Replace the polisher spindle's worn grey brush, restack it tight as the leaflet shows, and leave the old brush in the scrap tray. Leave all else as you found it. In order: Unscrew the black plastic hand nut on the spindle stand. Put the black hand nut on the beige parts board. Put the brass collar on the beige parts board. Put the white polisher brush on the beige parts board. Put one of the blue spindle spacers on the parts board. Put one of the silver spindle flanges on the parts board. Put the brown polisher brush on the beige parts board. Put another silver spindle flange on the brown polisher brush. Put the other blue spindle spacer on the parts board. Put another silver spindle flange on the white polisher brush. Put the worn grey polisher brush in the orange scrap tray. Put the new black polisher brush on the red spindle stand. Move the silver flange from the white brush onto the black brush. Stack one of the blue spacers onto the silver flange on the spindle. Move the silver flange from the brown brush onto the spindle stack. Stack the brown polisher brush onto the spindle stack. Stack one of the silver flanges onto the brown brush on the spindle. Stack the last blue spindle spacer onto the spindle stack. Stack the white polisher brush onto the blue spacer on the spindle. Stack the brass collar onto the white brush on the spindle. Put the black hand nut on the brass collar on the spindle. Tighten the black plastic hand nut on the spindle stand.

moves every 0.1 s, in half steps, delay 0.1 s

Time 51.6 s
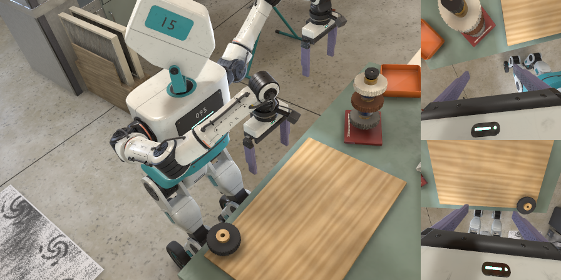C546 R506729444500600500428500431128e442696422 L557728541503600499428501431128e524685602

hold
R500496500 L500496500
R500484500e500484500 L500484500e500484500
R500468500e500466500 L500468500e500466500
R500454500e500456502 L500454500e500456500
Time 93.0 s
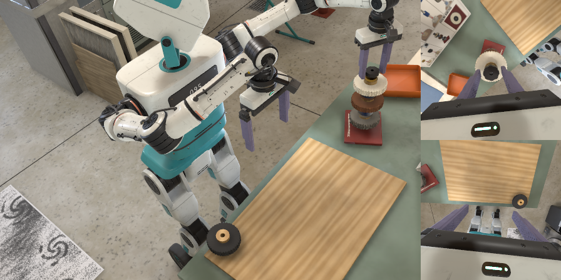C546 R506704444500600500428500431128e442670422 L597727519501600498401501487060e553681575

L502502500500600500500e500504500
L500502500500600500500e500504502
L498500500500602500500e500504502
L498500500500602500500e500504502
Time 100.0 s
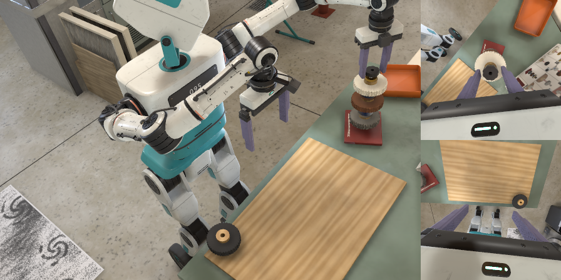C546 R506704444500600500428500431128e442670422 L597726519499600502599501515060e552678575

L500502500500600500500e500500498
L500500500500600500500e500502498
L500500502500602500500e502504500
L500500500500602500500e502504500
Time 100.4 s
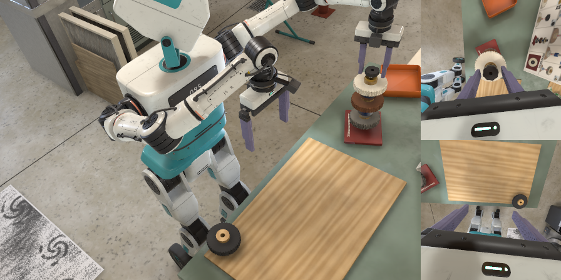C546 R506704444500600500428500431128e442670422 L597727519501600502583501444060e552679575

L500502500500600500500e502504500
L498502500502600500500e502504498
L498500500502602500500e502504498
L498500500500602500500e502504500
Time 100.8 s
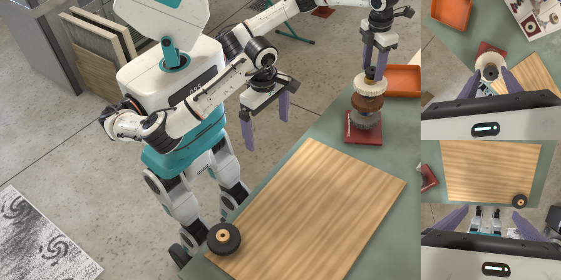C546 R506704444500600500428500431128e442670422 L597727519502600502520501402060e552680575

L500500500500600500500e502504500
L502500500500600500500e502502498
L502500500500600500500e500502498
L500500500500602500500e500504500
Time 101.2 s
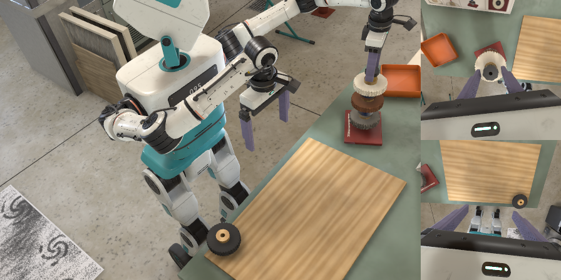C546 R506704444500600500428500431128e442670422 L597727519503600500446501416060e552680575

L500498500500602500500e502504500
L500500500500600500500e502504500
L500502502500600500500e500504500
L500502500500602500500e500504500
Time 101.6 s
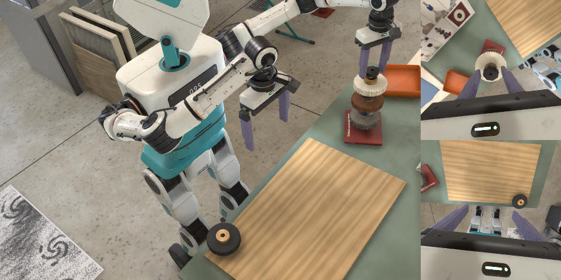C546 R506704444500600500428500431128e442670422 L597727519501600498403501477060e553681575

L500500500500602500500e500502500
L500500500500600498500e500502500
L500500500500600498500e502504502
L500500500500600500500e502504500
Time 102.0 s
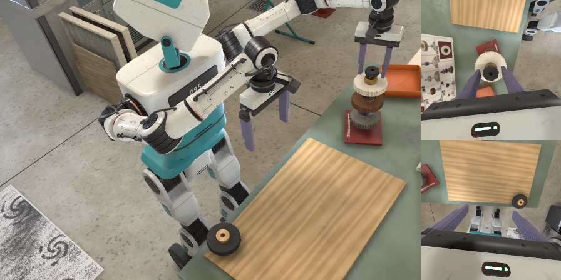C546 R506704444500600500428500431128e442670422 L597727519499600497414501552060e553682575

L500500500500602500500e500502500
L500500500500602500500e500502500
L500498500500600500500e502502500
L500500500500600500500e502504500
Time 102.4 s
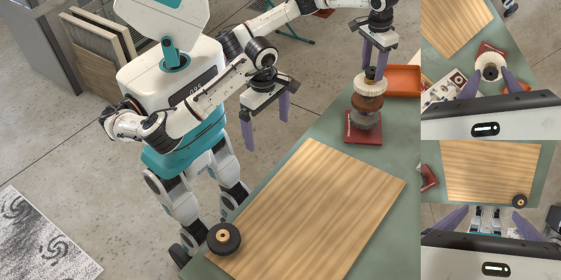C546 R506704444500600500428500431128e442670422 L597727519498600498475501597060e553682575

L500502502500600500500e500504500
L500500502500590500500e500502500
L500498500500568500500
L500500500500542500500
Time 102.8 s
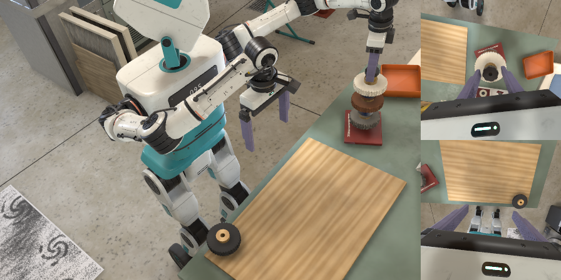C546 R506704444500600500428500431128e442670422 L597727519497600500546501589060e553683575

L500502502500518500500
hold
hold
hold
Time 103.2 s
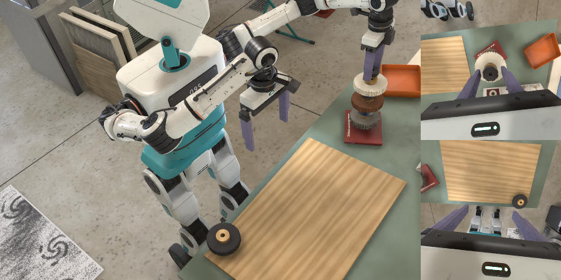C546 R506704444500600500428500431128e442670422 L597727519497600501563501578060e553684575

L500500498500500500460
L500500500500500500460
L500500500500500500460
L500500500500498500460
L502500500500498500490
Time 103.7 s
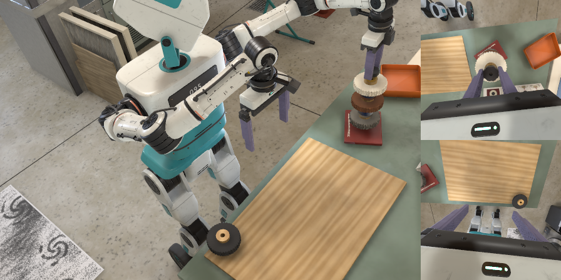C546 R505704444500600500428500431128e442670422 L597727519497600501563501578042e553684575

L502500500500500500490
L502500500500500500490
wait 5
L502500502500480500500
L502500502500456500500
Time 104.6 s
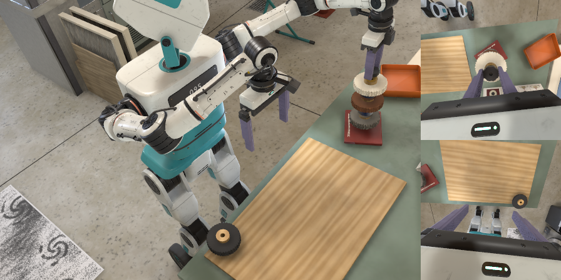C546 R505704444500600500428500431128e442670422 L597727519497600501561501579042e553684575

L502500500500430500500
L504500500500408500500e498494500
L504500500500400500500e498490500
L504500502500398500500e498494500
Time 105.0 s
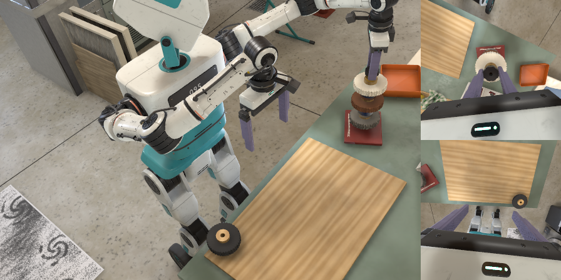C546 R505704444500600500428500431128e442670422 L597727519497600499508501600042e553683575

L504500502500398500500e498496500
L504500502502398500500e498496500
L504500502500398500500e500496500
L504500502500396500500e500496498
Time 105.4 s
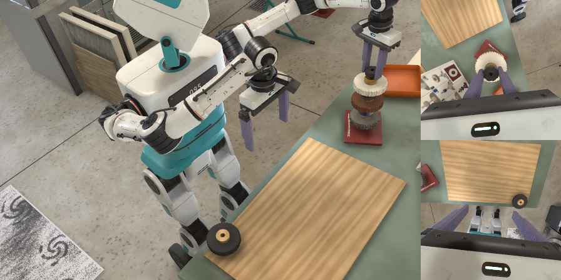C546 R505704444500600500428500431128e442670422 L597727519499600497437501578042e553682575

L502500502502396500500e500496498
L502500502500398500500e500496500
L502500502500398500500e498496498
L502500502502398500500e498496496
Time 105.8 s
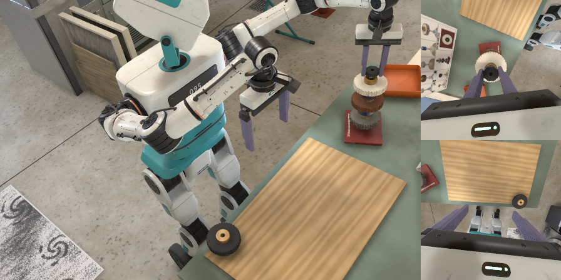C546 R506704444500600500428500431128e442670422 L597727519501600497401501512042e553681575

L500498502500398500500e500496498
L500498502500398500500e500496500
L500500500500400502500e500496498
L500500500500400502500e500496498
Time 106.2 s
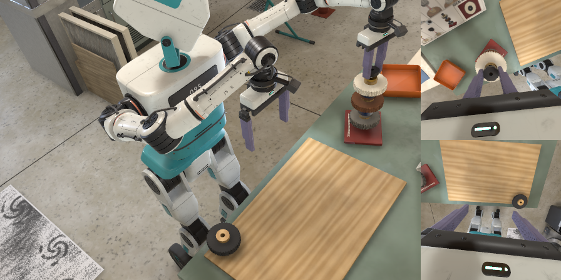C546 R506704444500600500428500431128e442670422 L597727519503600499421501439042e552681575

L498500500500400500500e498496500
L498500502500400500500e498496502
L498498502500400500500e498496502
L498498502500400500500e500496500
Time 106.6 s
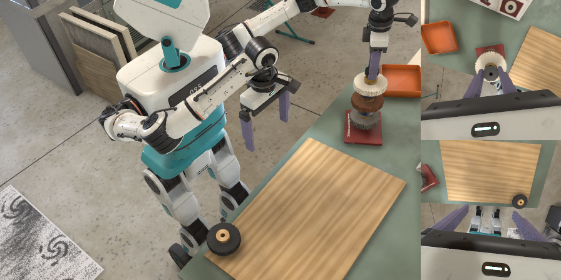C546 R506704444500600500428500431128e442670422 L597727519503600501485501401042e552680575

L498498500500400500500e500496500
L500498500500400502500e498496500
L500498500500400502500e498496500
L500498500500398500500e498496500
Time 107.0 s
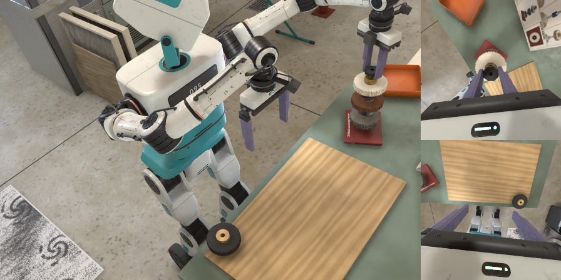C546 R506704444500600500428500431128e442670422 L597726519501600503558502419042e552679575

L500500498500398498500e498496502
L500500498500400500500e498496502
L500500498500400500500e498496502
L500500498500404500500e496496502
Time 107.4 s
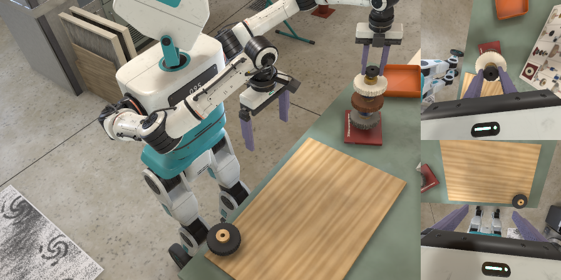C546 R506704444500600500428500431128e442670422 L597726519499600503598502482042e552678575

L500500500500422498500
L500498500500446498500
L502498500498472500500
L502500500498490500500
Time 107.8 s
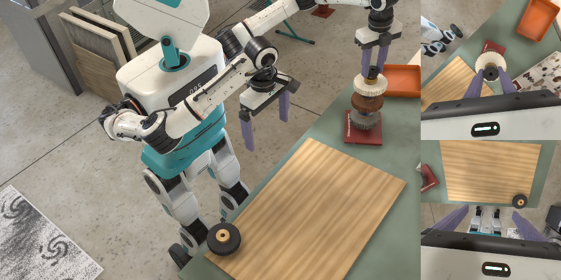C546 R506704444500600500428500431128e442670422 L597726519498600502594501533042e551677575

L500500500500498500500
hold
E498500
E485501
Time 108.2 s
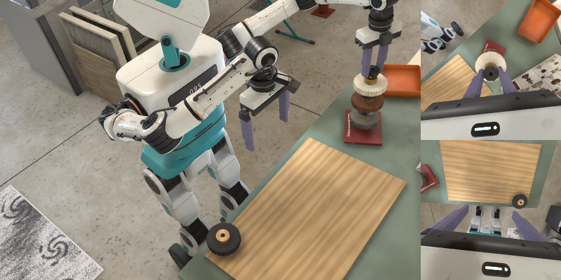C546 R506704444500600500428500431128e442670422 L597726519498600502594501535042e551677575

E460501
E428502
E396504
E371505
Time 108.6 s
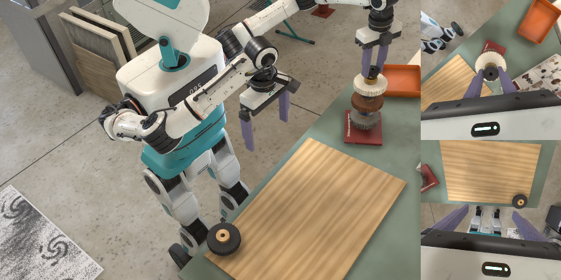C546 R506704444500600500428500431128e442670422 L597726519498600502594501535042e551677575

E354505
E349505
E353505
E369505
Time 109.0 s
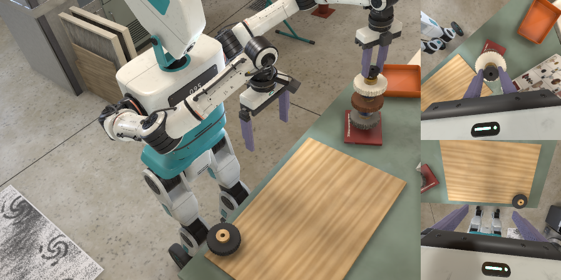C546 R506704444500600500428500431128e442670422 L597726519498600502594501535042e551677575

E393504
E426502
hold
hold
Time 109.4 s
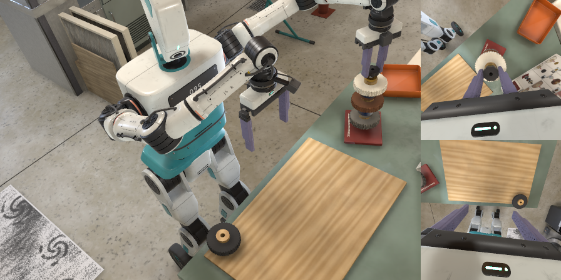C546 R506704444500600500428500431128e442670422 L597726519498600502594501535042e551677575

hold
hold
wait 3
E504501
E523501
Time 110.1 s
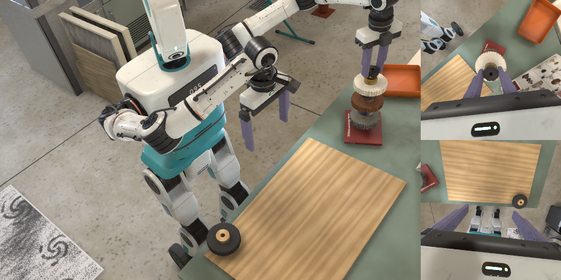C546 R506704444500600500428500431128e442670422 L597726519498600502594501535042e551677575

E553502
E587503
E615504
E633505
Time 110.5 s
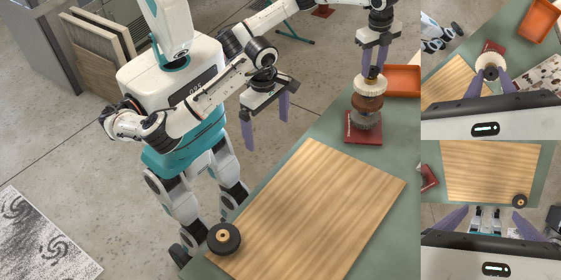C546 R506704444500600500428500431128e442670422 L597726519498600502594501535042e551677575

E639505
E631504
E610503
E578502
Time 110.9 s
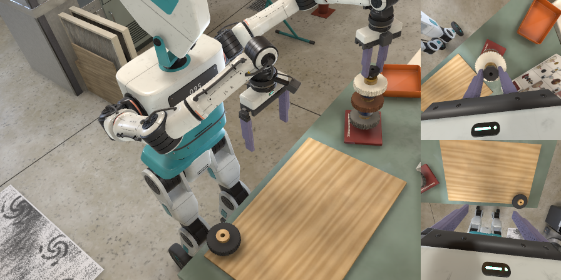C546 R506704444500600500428500431128e442670422 L597726519498600502594501535042e551677575

hold
hold
hold
hold
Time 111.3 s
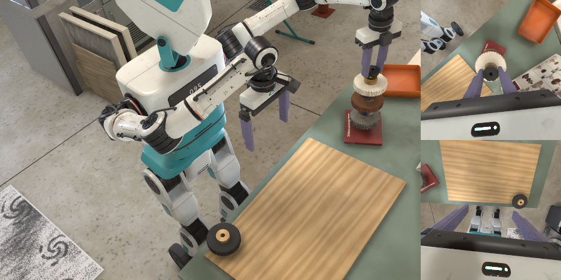C546 R506704444500600500428500431128e442670422 L597726519498600502594501535042e551677575

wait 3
R495500497 L500498500
R493500495e487492495 L500494500
R486500491500502498500e480488490 L500488498
R479500486498504498500e473490485 L500484498
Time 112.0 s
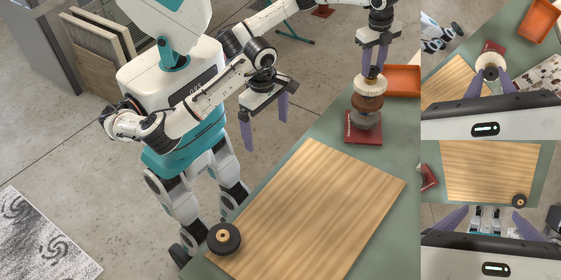C546 R505704444500600500428500431128e440669421 L597726519498600502594501535042e551677575

R474502481498504498500e466486482 L500480498
R471502477498504498500e457482480 L500478498
R464502473497504496500e449480478 L495482497500504500500
R459502469497506496500e443480479 L491486494500508500500
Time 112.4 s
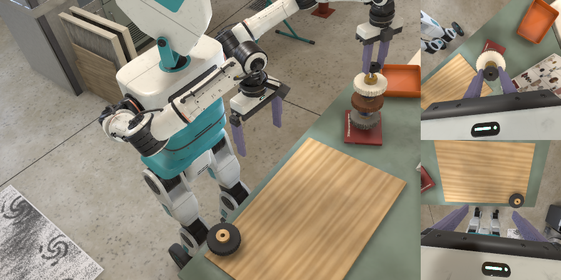C546 R499705440502600498426500433128e433666417 L597722519498600502594501535042e551676574

R454502466497506496500e437476480 L483490487500518500500
R450504465495508497500e434482479 L474496481500526500500
R443506462495508497500e436496476 L469502476500532500500
R441506459495508497500e434506475 L466504472500536500500
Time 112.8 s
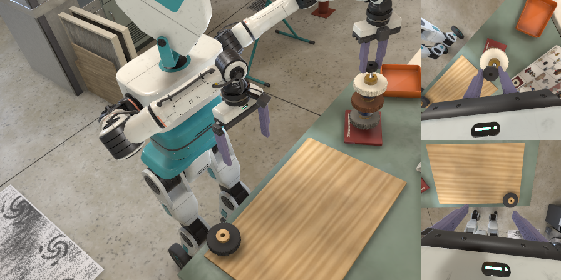C546 R489706433505600495423500437128e419662412 L593719516498600502597501523042e551675573

R436502458495508497500 L465504470500536502500
R434500456495508497500 L466504472500536502500
R434500454495508497500e427508484 L464504475500536500500
R435500452493510497500e424498495 L464504473498536500500
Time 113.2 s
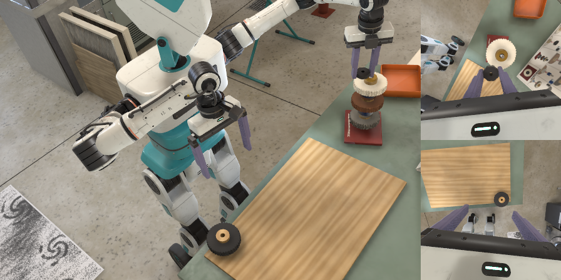C546 R475706423508599491419501441128e403664407 L586720510499600503600501495042e551675572

R435498450493510497500e424504499 L464504473498536500500
R430500449493510497500e425516495 L464506475500536500500e499494494
R428502447493510497500e427524494 L464510475500536502500e499494494
R430504447493508497500e430530498 L464514475500536502500
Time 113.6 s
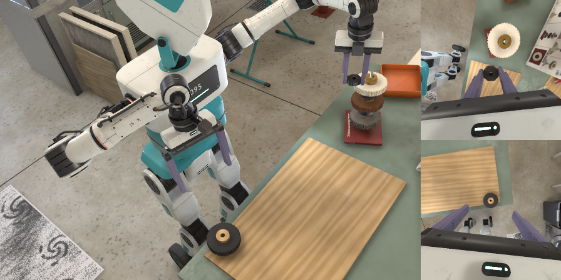C546 R461706412510598486415501448128e385666405 L578722504500600503595501468042e551674571

R429504449494508499500e433532501 L463524477500536500500
R429504451494510499500 L461532477498536500500
R432502455493510497500 L463536477498536500500
R436500458493510497500 L465538478500536502500
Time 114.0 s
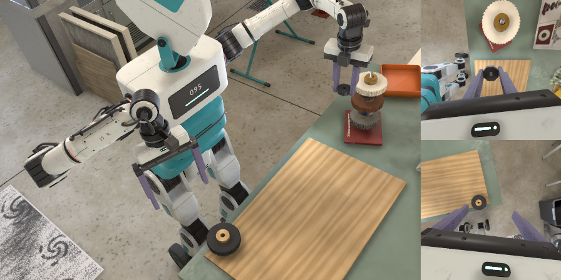C546 R445707401511597480412500453128e370674405 L569727499501600503582501443042e552675570

R439500459494508499500 L465540477500536502500
R439500461494508499500 L466542474500536500500
R442500465494508499500 L466540474498536500500
R446500466494508499500 L467538476498536500500
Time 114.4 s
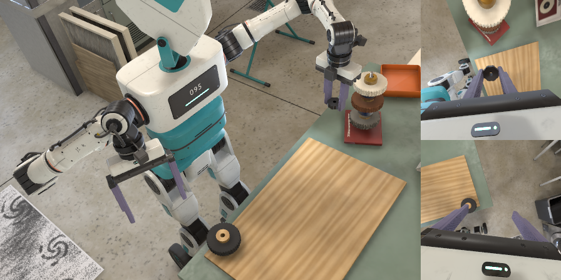C546 R431707392512596475409500459128e359681407 L561735493501600503563501422042e553677567

R452500467496508499500 L467538478500536500500e503502483
R459502469496506499500 L467540478500534500500
R464504473496506499500e474516513 L465538477500536500500
R467504476496504499500e474512513 L465538477500536500500
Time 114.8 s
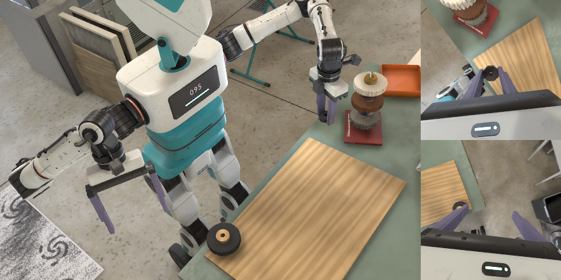C546 R420708385512595471407501464128e352688410 L554744488502600502539501408042e554679564

R472502481496504499500e480512510 L465536477498536500500
R474502485e486510509 L465536477498536502500
R484502489498502500500e491506506 L465538477500536502500
R490500492 L464540475500536500500
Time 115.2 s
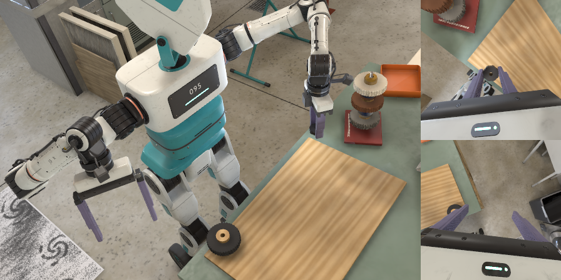C546 R413708381512594468406500467128e347690412 L546753483502600501512501401042e555680558

L464540475500536500500
L467538476500536500500
R500500500 L467534478498536500500
L465536480498536500500
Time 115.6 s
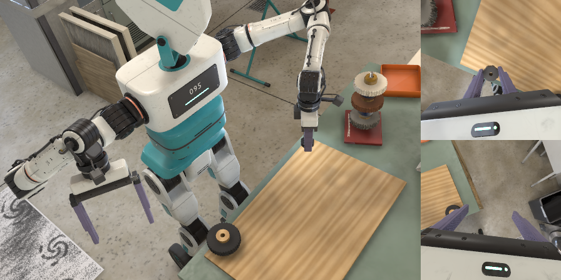C546 R412708380511594468406500467128e346691413 L538761478503600501484502401042e556683550

L465538480498536500500
L465540480500536500500
L467540478500534500500
L469540476500534500500
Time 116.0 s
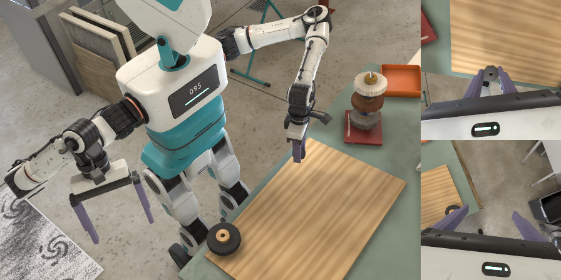C546 R412708380511594468406500467128e346691413 L530770474503600500457501409042e556686543

L475538478498532500500
L483536485498528500500
L493538493500524500500e497512484
L498538498500522500500
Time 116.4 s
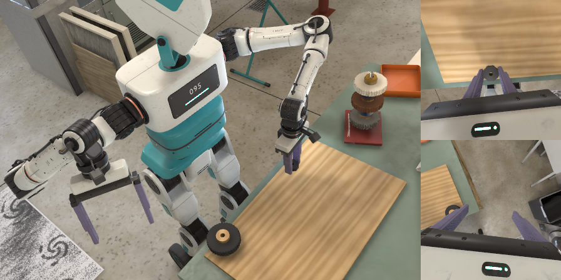C546 R412709380511594468406500467128e346691413 L525778469502600499437501422042e555691536

L498528500500516500500
L498518502500508500500
L500508500500504500500
hold
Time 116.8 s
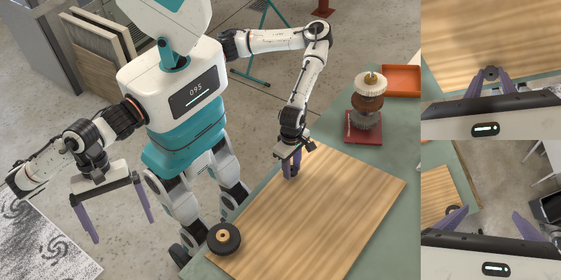C546 R412708380511594468406500467128e346691413 L524785469502600499428501431042e555693534

hold
hold
L500502500
L500504500
L500508500
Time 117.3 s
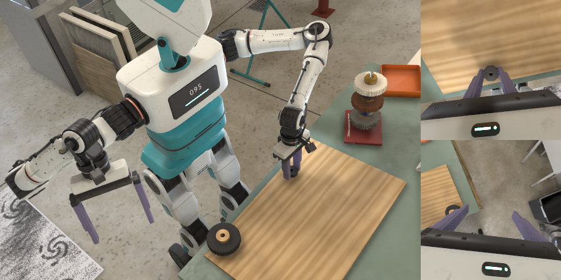C546 R412708380511594468406500467128e346691413 L524785469502600499427501431042e555693534

L500510500
L500512502
L500514502
L502510502
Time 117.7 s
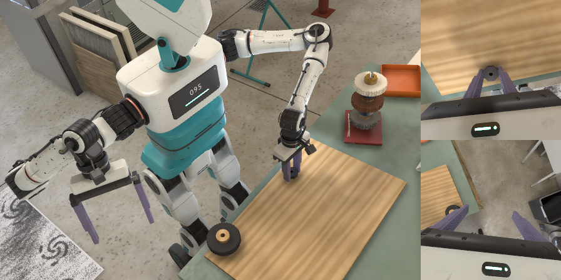C546 R412708380511594468406500467128e346691413 L524788469502600499427501431042e555695533

L502506500
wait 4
L502506500500500500518
hold
hold
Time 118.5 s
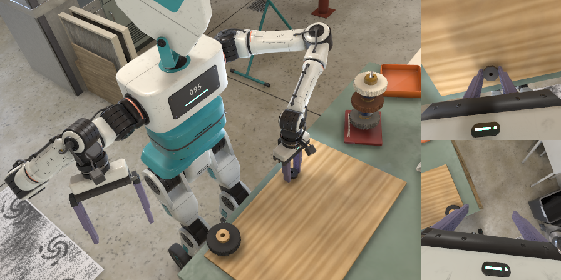C546 R412708380511594468406500467128e346691413 L524788469502600499427501431042e555695533

hold
hold
hold
hold
L500498500
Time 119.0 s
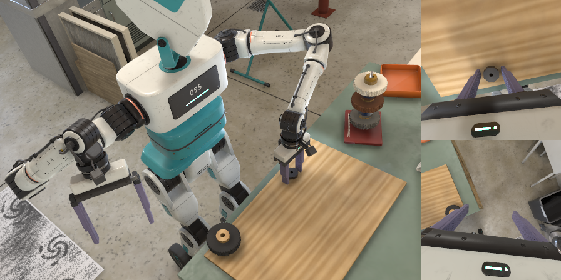C546 R412708380511594468406500467128e346691413 L525789469502600499427501431060e555695533

L500496500
hold
hold
hold
L500490500
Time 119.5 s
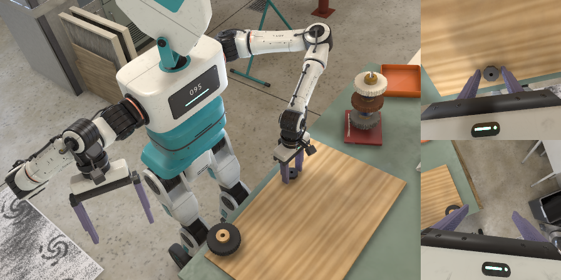C546 R412708380511594468406500467128e346691413 L525788469502600499427501431060e555695533

L498478500
L500462500
L503448504
L511438512e501466526
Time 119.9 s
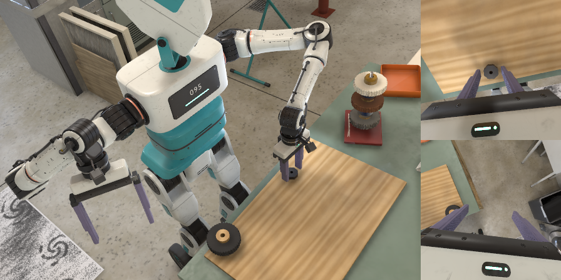C546 R412708380511594468406500467128e346691413 L525784469502600499427501431060e555693534

L523434522e502464538
L539432531
L548430535500500500503
L552432536
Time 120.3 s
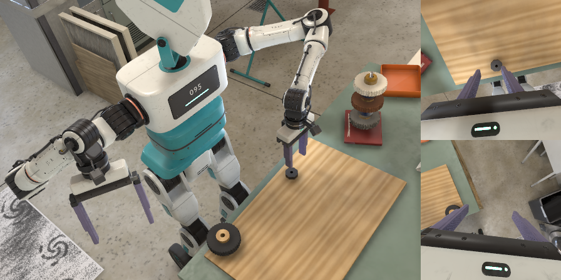C546 R412709380511594468406500467128e346692413 L530769474502600499427501431060e556686543

L552434536
L552434536
L552432536502500500496
L554432536e494480540
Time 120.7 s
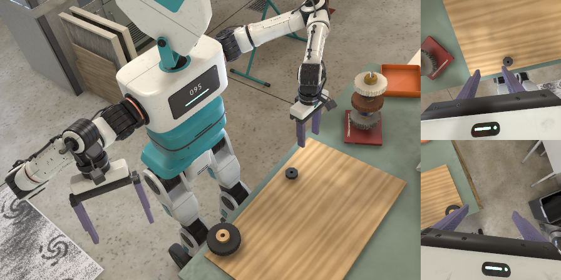C546 R412708380511594468406500467128e346691413 L541754482502600498427500431063e556683556

L554430536
L552432536
L554432534
L552434536
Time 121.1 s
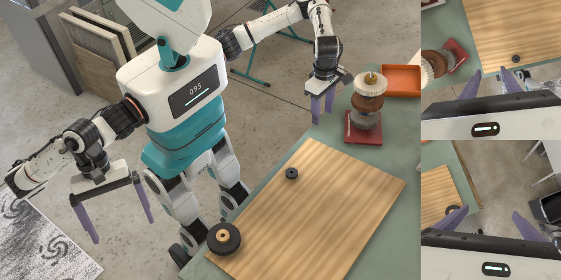C546 R412708380511594468406500467128e346691413 L553739490502600498427501431057e555680564

L551438541
L557448541
L566460542e493492516
L574478544e495498515
